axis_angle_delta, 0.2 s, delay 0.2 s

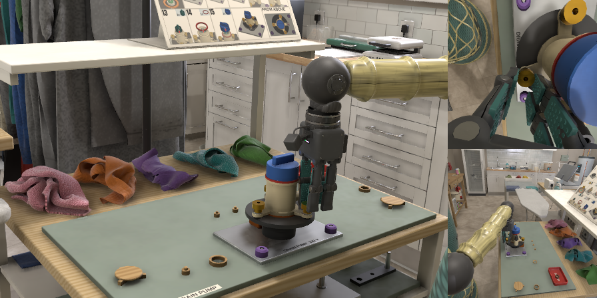R 545 -252 106, 0 0 -100, 88 -47 0, 22. Camera -42 660 533, 64 -71 -30, -73 -68 3

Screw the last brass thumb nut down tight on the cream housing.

position: -0.3 0.2 0.0; rotation: 0.00 0.00 -1.00 15.5; gripper: 1.5
